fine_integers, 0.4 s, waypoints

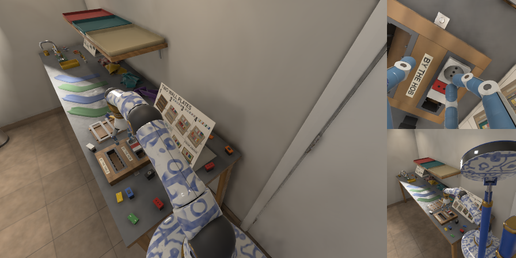R 684 -17 84, 1 1 -100, 1 -100 -1, 40, tips 0 -65 147, 9 5 147, -8 4 146. Base. Head -39 45. Camera 4 102 743, 55 -45 -70, -63 -78 0
68440,-1737,8383,-31319,-119,-156,4012,0,-6460,14690,900,523,14705,-801,447,14616,0,0,0,-6771,7819

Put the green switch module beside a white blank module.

68447,-1829,8366,-31307,-115,-155,4025,0,-6402,14653,913,549,14684,-893,532,14641,303,-6227,-19,-6771,7819
